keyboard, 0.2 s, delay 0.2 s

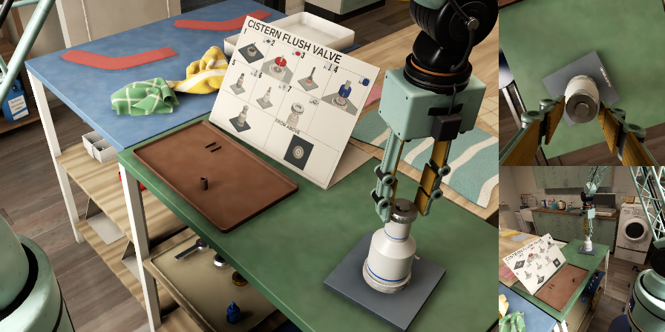R 265 591 659, 0 100 0, 97 0 24, 60. Camera 793, 0 61 79, 100 0 0

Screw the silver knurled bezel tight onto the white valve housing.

> x13
